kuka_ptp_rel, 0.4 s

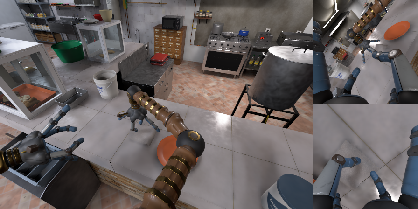R joints 63 83 -86 84 83 -94 65, 725 -511 33, 0 1 -100, 71 -70 -1, 48, tips 0 -34 179, 146 0 157, 0 33 179, -146 0 157. L joints 35 73 -80 130 -132 40 -56, 579 -198 274, 33 -91 -26, -94 -34 0, 60, tips 0 40 179, 146 0 158, 0 -40 179, -146 0 158. Torso joints 434. Camera 88 -375 771, 70 -30 -65, -40 -92 -1

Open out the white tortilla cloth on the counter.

R: PTP_REL {A1 0.03, A2 -0.13, A3 -0.78, A4 -0.03, A5 -0.05, A6 0.78, A7 0.03}
R: GRIP(48.4)
L: GRIP(59.8)
